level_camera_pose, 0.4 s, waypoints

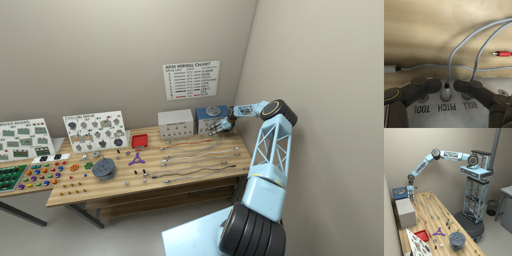R 262 1022 961, -18 96 20, -97 -14 -21, 19, tips 0 -23 158, 30 124 157, 0 20 160, -30 122 160. Base. Camera 1075, 0 71 70, 100 0 0
R566755490482596520403486479019t500500500i500500500m500500500r500500500 B500500500

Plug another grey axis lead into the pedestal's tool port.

R567746482484597519402487483017t500502500r500504496
